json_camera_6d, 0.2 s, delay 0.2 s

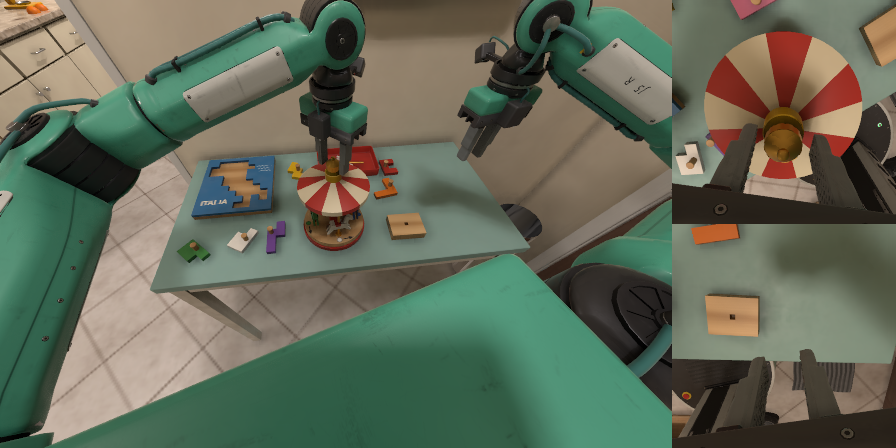R 277 -148 459, 0 60 80, 95 -26 19, 27. L -5 -125 456, 0 59 80, 78 50 -37, 44. Camera 512, 0 -59 -81
{"right": {"position": [0.277, -0.148, 0.459], "rotation": [-0.319, -0.761, 0.565, 0.948, -0.257, 0.189], "gripper": 0.027}, "left": {"position": [-0.005, -0.125, 0.456], "rotation": [0.620, -0.632, 0.465, 0.785, 0.497, -0.370], "gripper": 0.044}}

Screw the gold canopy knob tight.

{"right": {"position": [0.277, -0.148, 0.459], "rotation": [-0.319, -0.761, 0.565, 0.948, -0.257, 0.189], "gripper": 0.027}, "left": {"position": [-0.005, -0.125, 0.456], "rotation": [0.620, -0.631, 0.467, 0.784, 0.497, -0.371], "gripper": 0.034}}
